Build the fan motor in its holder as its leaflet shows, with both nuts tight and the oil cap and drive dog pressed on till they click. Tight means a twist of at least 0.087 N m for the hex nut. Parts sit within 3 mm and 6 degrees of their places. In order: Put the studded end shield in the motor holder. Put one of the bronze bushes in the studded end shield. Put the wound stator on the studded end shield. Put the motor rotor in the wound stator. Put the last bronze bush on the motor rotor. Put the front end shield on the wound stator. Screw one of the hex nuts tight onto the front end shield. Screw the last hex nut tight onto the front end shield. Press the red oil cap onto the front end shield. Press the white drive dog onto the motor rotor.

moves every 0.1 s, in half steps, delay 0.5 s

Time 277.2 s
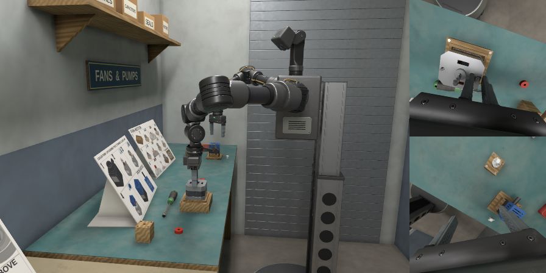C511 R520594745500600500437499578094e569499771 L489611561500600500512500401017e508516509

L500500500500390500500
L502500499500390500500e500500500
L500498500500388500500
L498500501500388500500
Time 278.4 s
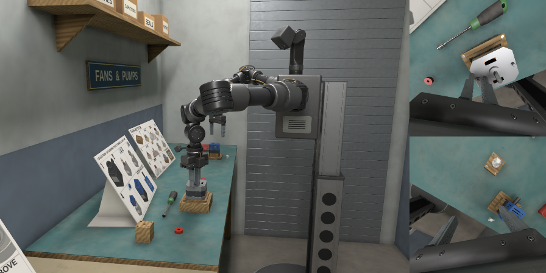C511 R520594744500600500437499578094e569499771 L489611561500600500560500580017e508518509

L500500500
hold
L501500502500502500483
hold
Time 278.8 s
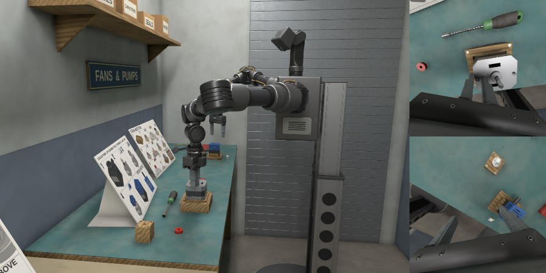C511 R520593745500600500437499578094e570499771 L489611561500600500551500586017e509518508

L500500500500506500500
L500500500500508500500e498492504
L500500500500532500500
L500500500500570500500
L500500500500598500500
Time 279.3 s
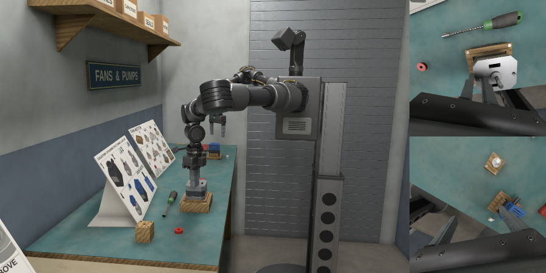C511 R520594745500600500437499578094e569499771 L489611561500600500551500586016e508518509

L500500500500608500500e499492503
L500500500500608500500e498486504
L500500500500610500500
L500500500500610500500
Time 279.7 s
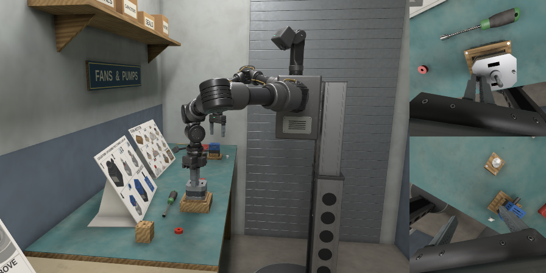C511 R520594745500600500437499578094e569499771 L489611561500600500565500576009e508517509

L500500500500610500500
L499500498500612500500
L499500498500612500500e499488503
L499500498501610502500e499486506
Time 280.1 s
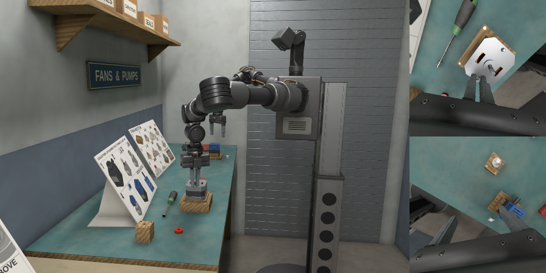C511 R520593745500600500437499578094e569499771 L490611561500600500600500509009e508515510

L499500498501608502500
L497500499501608502500
L498500501500610500500
L498500501498612501500
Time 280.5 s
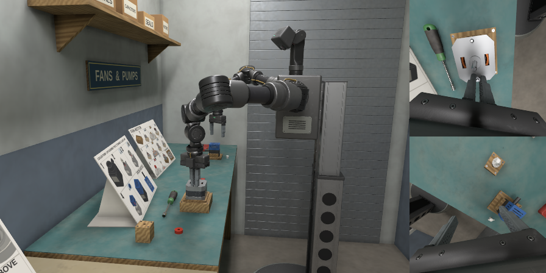C511 R520594745500600500437499578094e569499771 L490611561501600500576500435009e508514510

L498500501501610502500e499488506
L498498501501608502500
L498498501500610500500e502504496
L498498501500612500500
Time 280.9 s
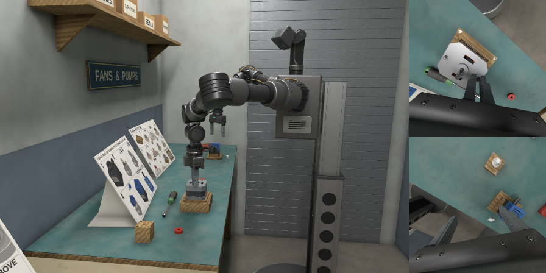C511 R520594745500600500437499578094e569499771 L490611561501600500498500400009e507513511

L498498501500610500500
L498498501501608502500
L498498501501608502500
L498498501500598500500
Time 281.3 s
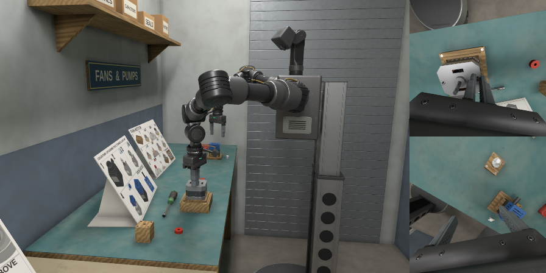C511 R520594745500600500437499578094e569499771 L490611561500600500427500432009e507512511

L498498501500580500500e498490504
L500498500500564500500e499490503
L500498500500560500500e499492503
L500498500500560500500e499494503
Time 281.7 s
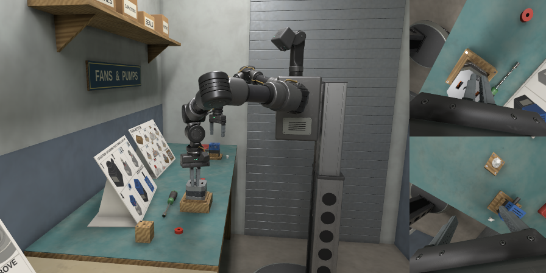C511 R520593745500600500437499578094e570499771 L489611561500600500400500493009e508512511

L500498500500558500500
L500498500500546500500
hold
L500500500500506500500
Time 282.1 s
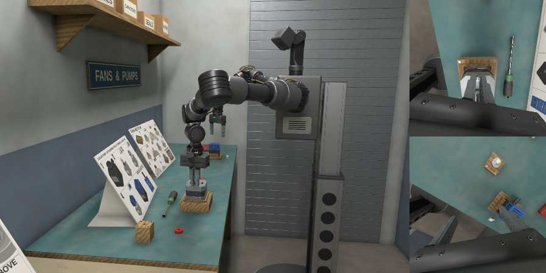C511 R520594745500600500437499578094e569499771 L489611561500600500412500547010e507511511

hold
hold
L500500500500500500514
L500500500500500500508
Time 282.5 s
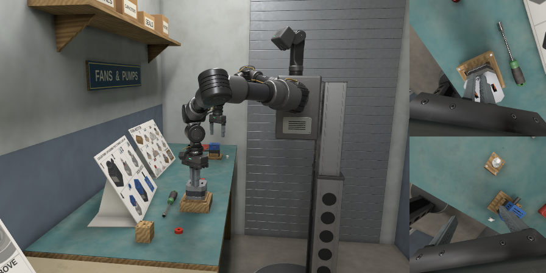C511 R520594745500600500437499578094e569499771 L489611561500600500434500575011e507510512

hold
hold
hold
hold
hold
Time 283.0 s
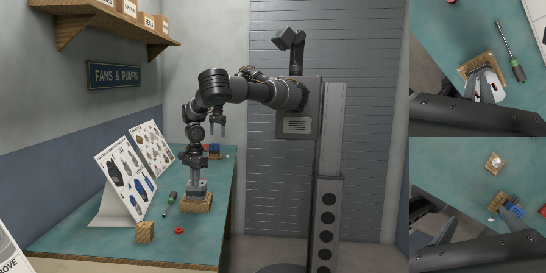C511 R520594745500600500437499578094e569499771 L489611561500600500435500576014e507510512

hold
L500486500
L498470501
L500450507500498500500
L502438518500492500500
L504440543500482500500
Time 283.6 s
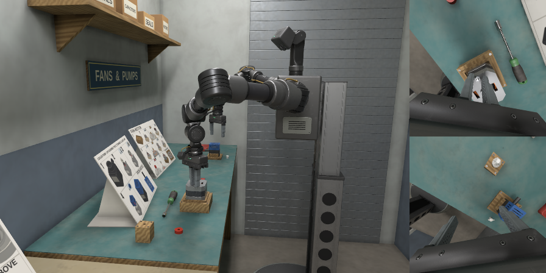C511 R520594745500600500437499578094e569499771 L489611561500600500435500576018e507510512

L505454571500470500500
L505474599500458500500e460474586
L507490620500448500504e454484609
L508500629499444498500e454496620
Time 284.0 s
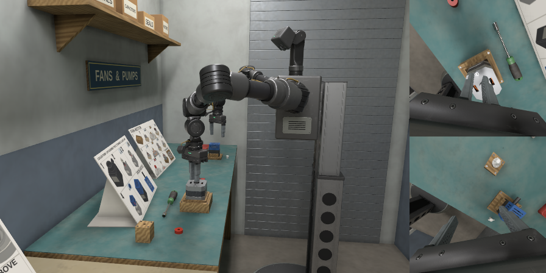C511 R520594745500600500437499578094e569499771 L489602562500600500433500574018e508505512

L509502630500444500500e463504622
L509504630502442499500e471508624
L511510627502444499500
L509524623501444502500
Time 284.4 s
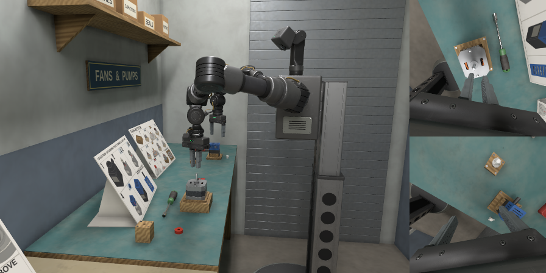C511 R520593744500600501437499578094e569499771 L490595581499600500415499552018e501499528

L508540622501446502500
L508556614500448500500
L507566613500448500503
L505570607501448502500
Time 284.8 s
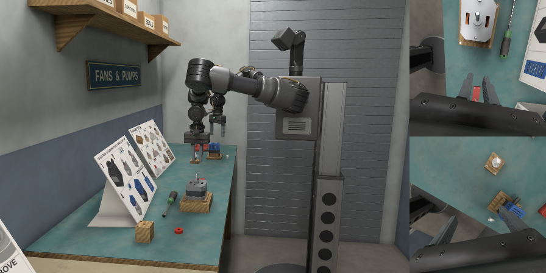C511 R520593745500600501437499578094e569499771 L492597612500600500400500509022e494501553

L504572605501450502500
L503568589501458502500
L501562571501468502496
L500548543502480503500
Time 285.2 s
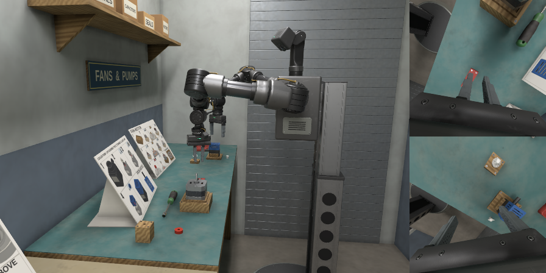C511 R520594745500600500437499578094e569499771 L493609636501600499404501471022e493512578

L500536522501490502500
L498524508501496502506
L498516501
hold
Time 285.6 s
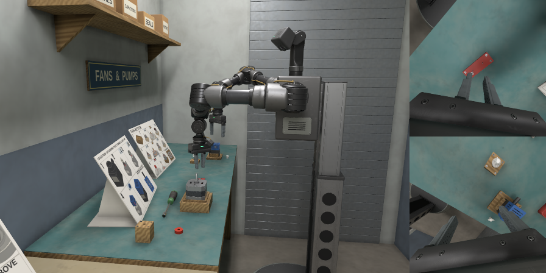C511 R520594745500600500437499578094e569499771 L494621652501600499415500447025e498526598

hold
hold
hold
hold
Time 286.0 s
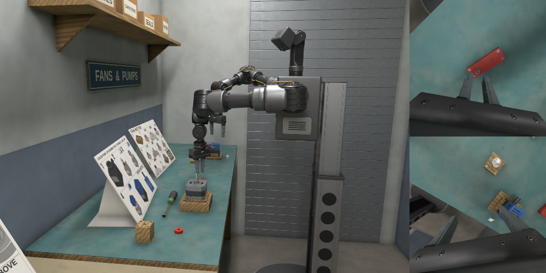C511 R520594745500600500437499578094e569499771 L494627655500600500418500443021e499530601

L502508499
L502516499
L504526499
L503530501
L503526501
L500518500
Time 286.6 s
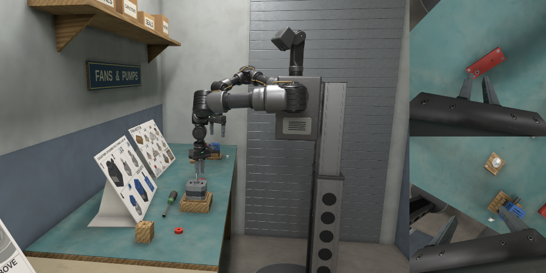C511 R520594745500600500437499578094e569499771 L493628655500600500417500443021e499531601

L499512498
L499508498
hold
hold
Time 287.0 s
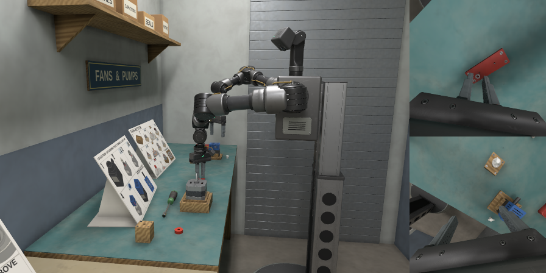C511 R520594745500600500437499578094e569499771 L494634655500600500417500444021e500535602

hold
L500500500500500500479
hold
hold
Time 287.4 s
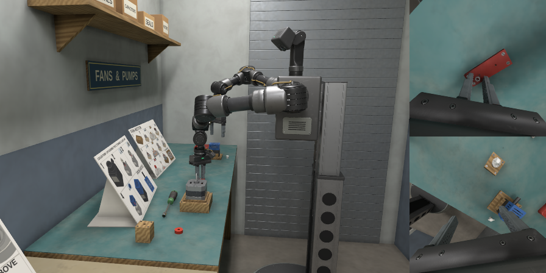C511 R520594745500600500437499578094e569499771 L494635655500600500417500444021e500536602

hold
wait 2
L500492500
L502480499
L500462500
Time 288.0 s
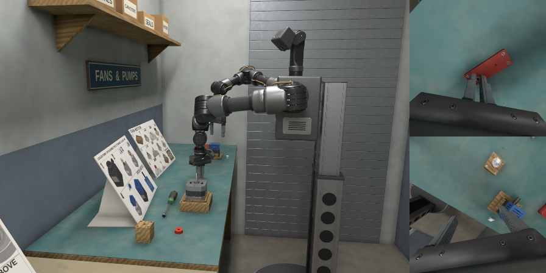C511 R520594745500600500437499578094e569499771 L494635655500600500417500444009e501536602

L500444500
L501440502
L502454499e497460495
L502472499
hold
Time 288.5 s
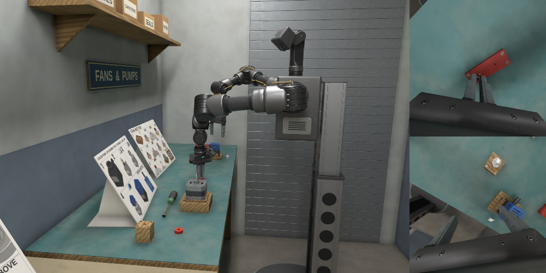C511 R520594745500600500437499578094e569499771 L494631655500600500417500443009e500533602

hold
hold
L499494491500488500500
L499486479500472500500
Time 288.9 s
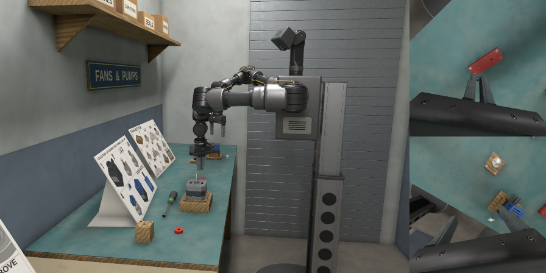C511 R520593745500600500437499578094e569499771 L494621655500600500417500444009e499526601

L496474462500450500500e483486459
L498466446500430500500e479470447
Re500502500 L498458435502412499500e479454435
L499454429502402499500e482452428
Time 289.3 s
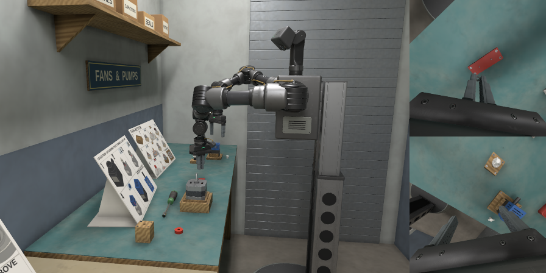C511 R520594745500600500437499578094e569499771 L494621655500600500419500441009e499526600

L497452426499398498500e485452429
L497452426499398498500e489456428
L497450426499396498500e495448429
L498456425499398498500e497462426
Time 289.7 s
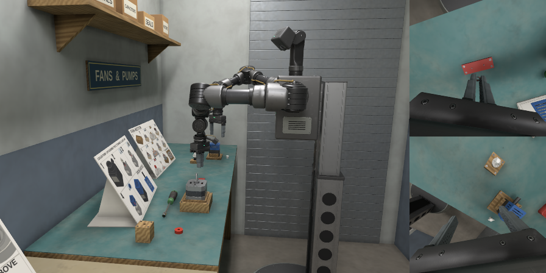C511 R520594745500600500437499578094e569499771 L494613643499600501463501407009e495520589

L497456426499400498500e501460428
L498466425499398498500e503464428
L498480425499396498500e504480426
L497490423499398498500e505498423
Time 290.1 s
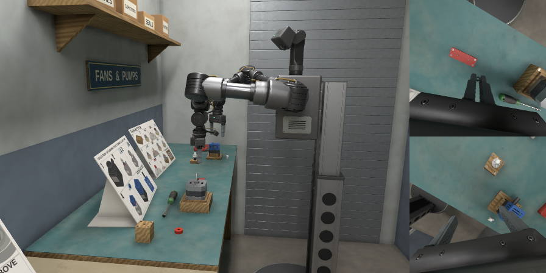C511 R520594745500600500437500578094e569500771 L494604629499600501527501404009e492510573

L496496421499398498500e506506422
L496500421500398500500e512490427
L496502421500398500500e515486428
L497500423500400500500e517494427
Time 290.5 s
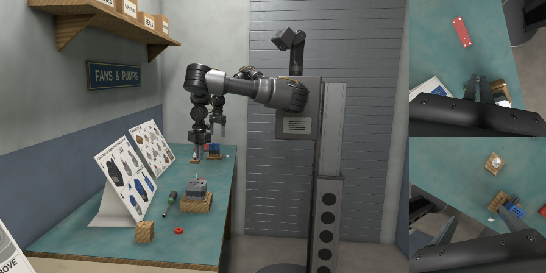C511 R520594745500600500437499578094e569499771 L493597614500600500584500446009e493504558

L498500425499400498500e519506423
L498502427499406498500e521510429
L498508442500424500500e518512443
L497516459500444500500
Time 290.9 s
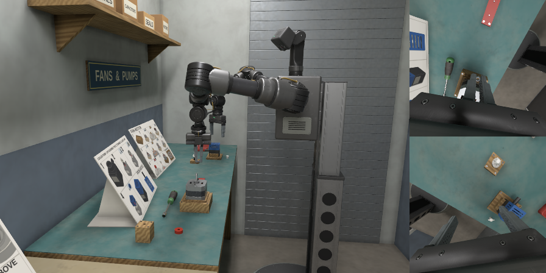C511 R520594745500600500437499578094e569499771 L493597597500600500599500517009e496502542

L499526477500468500500
L501530490498486501500
L502530499
L501528502
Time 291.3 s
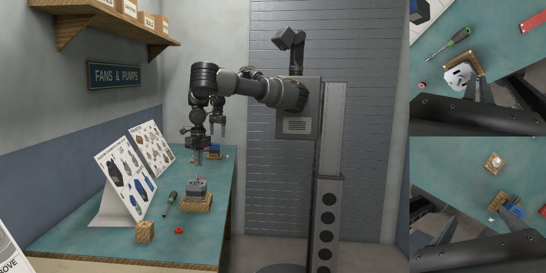C511 R520593744500600500437499578094e569499771 L492598583500600500568500573009e500504528

L500522500
L500514500
hold
hold
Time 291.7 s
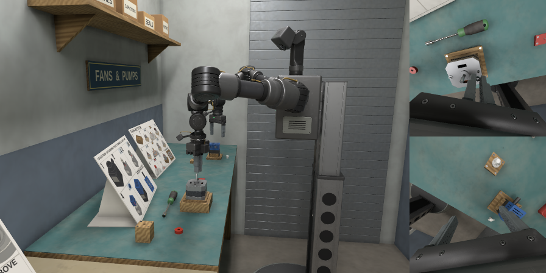C511 R520594745500600500437499578094e569499771 L492603580500600500556500583009e500509526

hold
hold
hold
L499504498502498499500
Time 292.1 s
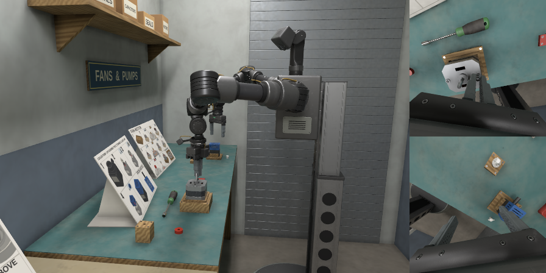C511 R520594745500600500437499578094e569499771 L492607580500600500556500583009e499511526

L500508500
L501510502
L499508503
L498506501
L500506500
hold
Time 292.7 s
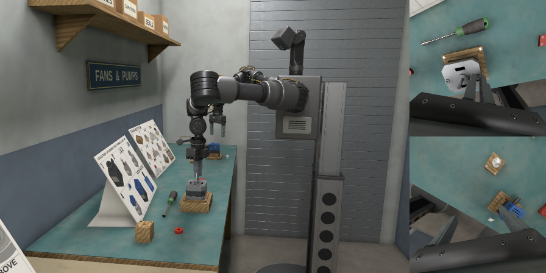C511 R520594745500600500437499578094e569499771 L492608580500600500555500583009e499512526

L502502499
L503500501
L503502501
L499502503
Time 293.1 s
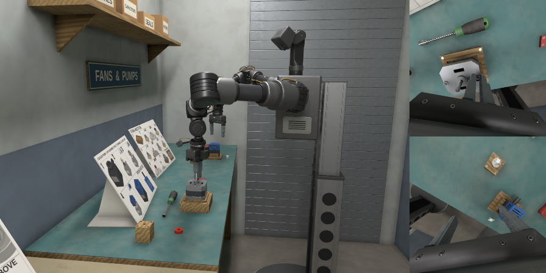C511 R520594745500600500437499578094e569499771 L492609580500600500555500583009e499513526

hold
L499502503
L498502501
L498502501
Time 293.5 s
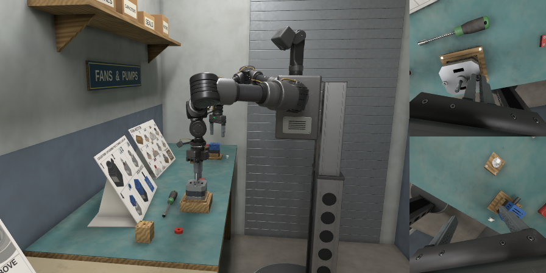C511 R520594745500600500437499578094e569499771 L492609580500600500555500583009e499513526

L497500499
L500502500
hold
L501502502
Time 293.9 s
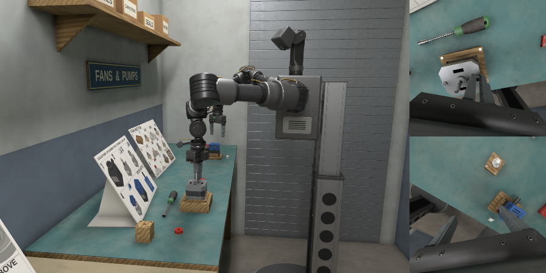C511 R520594745500600500437499578094e569499771 L492610580500600500555500583009e499513527

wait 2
L501502502500548500500e499494506
L501504502500594500500e499490506
L501504502500614500500e499490506
L501504502500616500500e499492503
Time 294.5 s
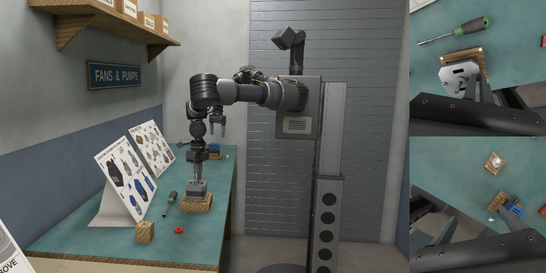C511 R520594745500600500437499578094e569499771 L492610580500600500555500583009e499514526

L501504502500616500500e499494503
L501504502500618500500e498494501
L501502502500616500500e499492503
L501502502500618500500e499492506
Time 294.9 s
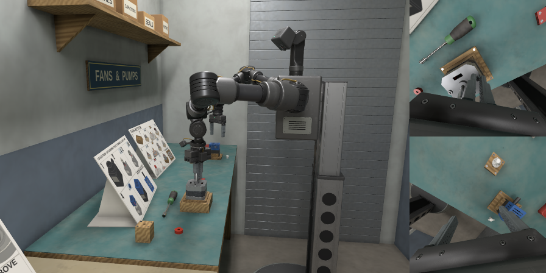C511 R520594745500600500437499578094e569499771 L492610580500600500590500545009e499512527

L501502502500618500500e499492506
L501502502500616500500e499492506
L501502502502618499500e501492504
L501502502502618499500e499496503
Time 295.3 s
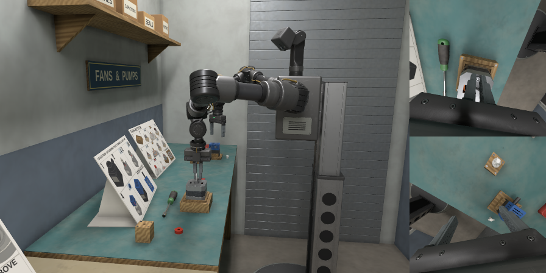C511 R520593745500600500437499578094e569499771 L492610580500600500593500464009e499510528

L501502502500616500500e499512496
L501502502500614500500e499512496
L501502502500616500500e501502497
L501502502502616499500e499494503
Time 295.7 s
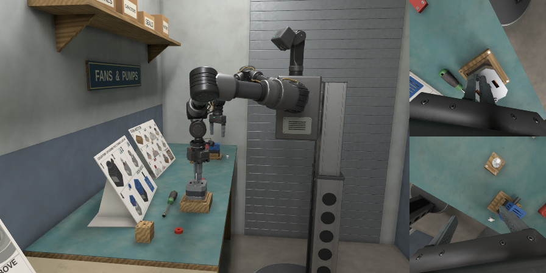C511 R520594745500600500437499578094e569500771 L492610580500600500526500403009e499508529

L501502502502616499500e499492503
L501502502500614500500e499496498
L501502502501614502500e501512494
L501502502500614500500
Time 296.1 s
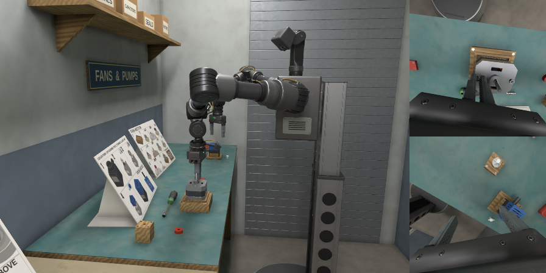C511 R520593745500600500437499578094e569499771 L492610580500600500455500411009e499509529

L501502502502616499500
L500502500502616499500
L500502500500616500500
L500502500500614500500e499490506
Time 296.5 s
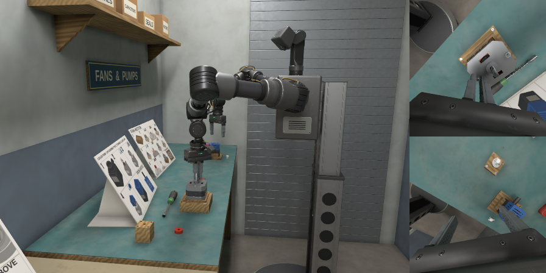C511 R520594745500600500437499578094e569499771 L492610580500600500402500483009e498508529

L500502500500614500500e500488507
L500502500500608500500e499490506
L500502500500570500500e499496503
Le498498501
